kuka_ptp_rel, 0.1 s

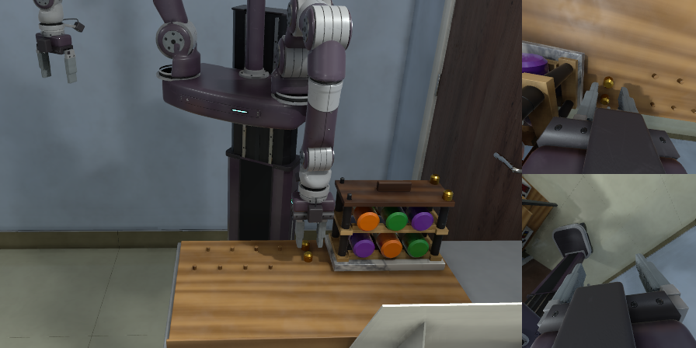R joints 65 16 13 109 0 42 -65, 213 -513 317, 0 0 -100, 0 -100 0, 94. L joints 34 41 37 107 3 -5 -6, 291 346 67, 0 0 -100, 52 -85 0, 39. Torso joints 881. Base. Camera 1273 692 752, -80 -40 -44, -46 89 4

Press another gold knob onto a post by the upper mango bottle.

L: PTP_REL {A1 0.04, A2 2.22, A3 0.17, A4 -1.86, A5 -0.52, A6 -0.03, A7 -0.02}
